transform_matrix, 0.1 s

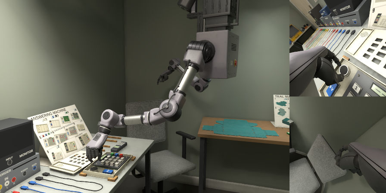R 592 -425 369, 0 0 -100, 100 0 0, 0, tips 33 78 94, 26 110 121, 5 40 64, -11 37 59, -27 36 54. L 428 600 70, 0 -9 -100, -15 -98 9, 13, tips 15 -27 124, 22 -66 126, 5 -43 74, -11 -40 66, -27 -38 59. Base. Camera -374 1344 543, 55 -82 -14, -83 -56 -1
right matrix: 0.001 1.000 0.002 0.592 1.000 -0.001 0.001 -0.425 0.001 0.002 -1.000 0.369; gripper: 0.000; thumb: 0.033 0.078 0.094; index: 0.026 0.110 0.121; middle: 0.005 0.040 0.064; ring: -0.011 0.037 0.059; little: -0.027 0.036 0.054
left matrix: 0.989 -0.150 -0.004 0.428 -0.149 -0.985 -0.087 0.600 0.009 0.087 -0.996 0.070; gripper: 0.013; thumb: 0.015 -0.027 0.124; index: 0.022 -0.066 0.126; middle: 0.005 -0.043 0.074; ring: -0.011 -0.040 0.066; little: -0.027 -0.038 0.059
base: 0.000 0.000 0.000

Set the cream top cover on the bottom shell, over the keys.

right matrix: 0.001 1.000 0.001 0.592 1.000 -0.001 0.001 -0.425 0.001 0.001 -1.000 0.369; index: 0.027 0.110 0.121
left matrix: 1.000 0.015 0.007 0.433 0.016 -0.994 -0.106 0.605 0.006 0.106 -0.994 0.070; index: 0.023 -0.066 0.126; ring: -0.012 -0.040 0.065; little: -0.027 -0.038 0.060
